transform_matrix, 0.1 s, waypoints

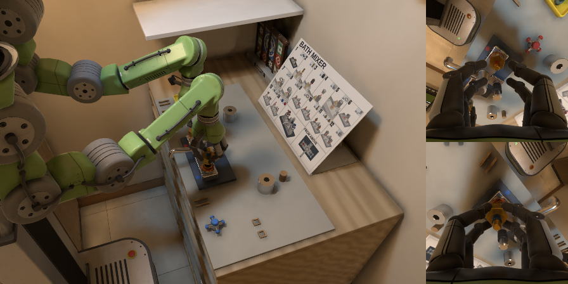R 487 -29 124, 0 0 -100, -72 69 0, 15, tips 19 -15 146, 18 15 146, -18 15 146, -18 -16 146. L 488 129 144, 0 0 -100, 81 58 0, 35, tips 19 26 146, 18 -26 147, -18 -25 146, -18 27 147. Base. Camera 280 -682 896, 22 66 -72, 95 -32 0
right matrix: -0.690 -0.724 -0.004 0.487 -0.724 0.690 -0.004 -0.029 0.006 0.000 -1.000 0.124; gripper: 0.015; thumb: 0.019 -0.015 0.146; index: 0.018 0.015 0.146; middle: -0.018 0.015 0.146; ring: -0.018 -0.016 0.146
left matrix: -0.580 0.815 0.003 0.488 0.815 0.580 0.001 0.129 -0.001 0.003 -1.000 0.144; gripper: 0.035; thumb: 0.019 0.026 0.146; index: 0.018 -0.026 0.147; middle: -0.018 -0.025 0.146; ring: -0.018 0.027 0.147
base: 0.000 0.000 0.000

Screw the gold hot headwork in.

right matrix: -0.645 -0.764 -0.002 0.487 -0.764 0.645 0.003 -0.023 -0.001 0.004 -1.000 0.123; gripper: 0.001; thumb: 0.017 0.011 0.132; index: 0.021 -0.026 0.119; middle: -0.015 -0.024 0.122; ring: -0.015 0.023 0.121
left matrix: -0.584 0.812 0.000 0.493 0.812 0.584 0.005 0.131 0.004 0.003 -1.000 0.182; thumb: 0.019 0.026 0.147; index: 0.018 -0.025 0.147; ring: -0.018 0.026 0.147
